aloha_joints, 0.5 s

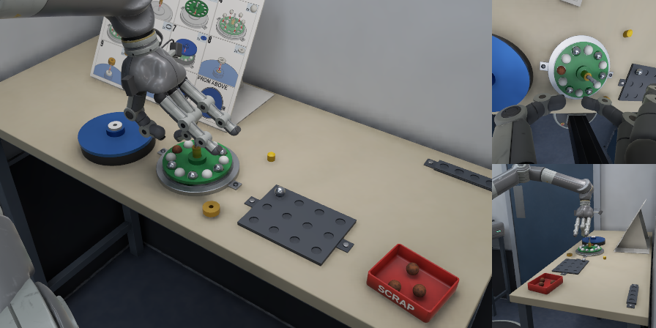R joints -71 61 -62 81 17 83 67, 591 315 84, 4 -22 -97, 13 -97 22, 25, tips 0 -26 158, 30 124 157, 0 22 160, -30 120 161. Torso joints 756. Camera -36 -309 701, 64 46 -61, 58 -81 0
[-1.241, 1.067, -1.080, 1.410, 0.302, 1.448, 1.173, 0.16, 0.000, -0.026, 0.158, 0.030, 0.124, 0.157, 0.000, 0.022, 0.160, -0.030, 0.120, 0.161, 0.756]

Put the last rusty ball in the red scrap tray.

[-1.073, 1.255, -1.133, 1.080, 0.328, 1.786, 1.596, 0.16, 0.000, -0.025, 0.158, 0.030, 0.125, 0.157, 0.000, 0.023, 0.160, -0.030, 0.125, 0.156, 0.755]
